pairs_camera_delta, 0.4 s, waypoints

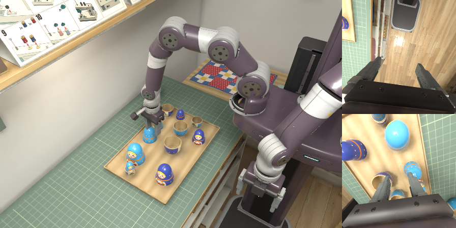R -80 67 1291, -1 72 69, -75 -46 47, 48. L 253 247 857, 0 72 70, 84 38 -39, 94. Base. Camera 1071, 0 -72 -69

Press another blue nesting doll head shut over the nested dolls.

R: position x=+87 y=-89 z=+99 rotation rx=+0.1 ry=+15.3 rz=+14.3 | L: position x=+0 y=+0 z=+0 | base forward=+0 left=+0 turn_left=+0.0
